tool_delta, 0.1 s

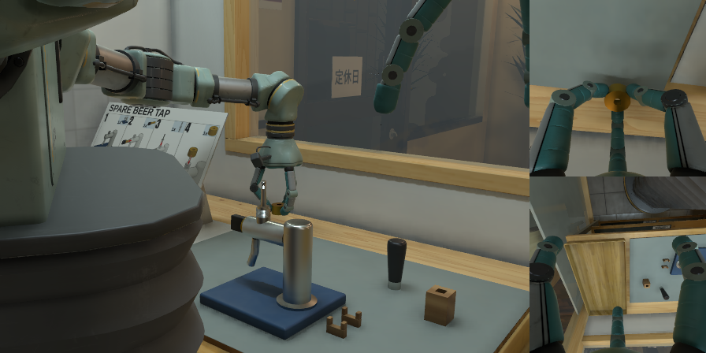R 173 29 401, 0 100 0, -29 0 96, 142, tips 0 -82 147, 71 41 147, -71 41 147. L 32 310 1112, 0 100 -1, -100 0 4, 27, tips 0 21 145, 19 -11 145, -19 -11 145. Base. Camera 379, 0 21 98, 100 -1 0

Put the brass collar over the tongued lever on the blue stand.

L512500486500499504485t500485493i481511489m518511490 B500500500
